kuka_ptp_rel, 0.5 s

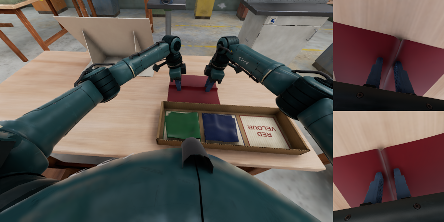R joints 77 10 -76 43 -102 86 116, 617 -107 14, 0 10 -99, -100 -9 0, 22. L joints 71 7 -63 49 69 -86 -49, 601 36 15, 2 -22 -97, 100 8 0, 23. Torso joints 361. Base. Head 10 52. Camera 102 13 442, 61 11 -79, 17 -98 0

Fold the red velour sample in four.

R: PTP_REL {A1 0.26, A2 -0.58, A3 0.01, A4 -1.24, A5 0.23, A6 0.45, A7 -0.62}
R: GRIP(13.6)
L: PTP_REL {A1 0.03, A2 -0.20, A3 0.18, A4 -0.53, A5 0.18, A6 0.17, A7 -0.50}
L: GRIP(17.5)
